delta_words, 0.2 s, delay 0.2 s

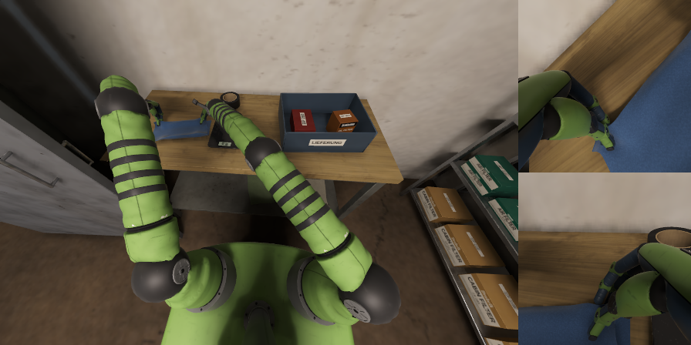R -306 616 764, -58 81 13, 12 -7 99, 26, tips 15 21 147, 23 62 144, 6 62 143. L -538 621 733, -11 99 -5, -16 -7 -98, 0, tips 13 -42 145, 19 -51 144, 5 -51 146. Camera 647, 0 83 56, 100 0 0

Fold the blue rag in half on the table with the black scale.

R down 1 away 1 open 6t500497500i500501500m500501500 L right 0t505463489i499521489m500518490
